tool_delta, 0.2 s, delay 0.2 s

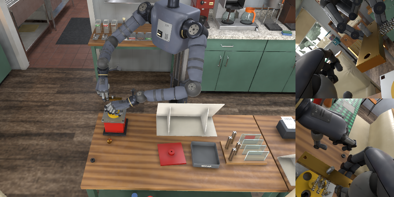R -249 946 1102, 6 100 -3, -5 -3 -100, 17, tips 16 30 124, 24 62 125, 6 62 125, -10 43 56, -22 42 51. L -217 995 1002, -50 84 -22, 83 53 16, 27, tips 16 -18 106, 16 -76 107, 6 -44 74, -10 -40 66, -21 -39 60. Base. Camera 2000, 1 65 76, 100 -1 0

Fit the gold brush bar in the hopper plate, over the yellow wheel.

R498500531501499500485t502528489i497485494m499486494r500500500l500500500 L500500500500500500499t500500500i500500500m500500500r500500499l500500500 B500500500
